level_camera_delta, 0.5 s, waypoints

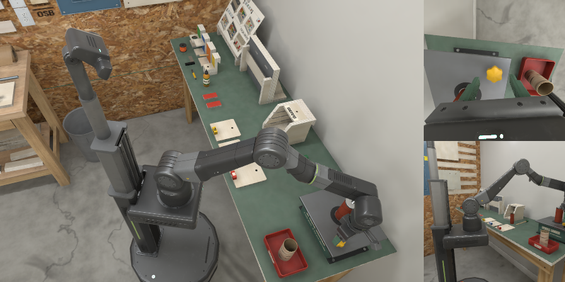R 506 1101 414, 0 100 1, -88 1 -47, 66. Base. Camera 1288, 1 79 62, 100 -2 0

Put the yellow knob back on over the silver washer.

R501548500499500500500 B500500500
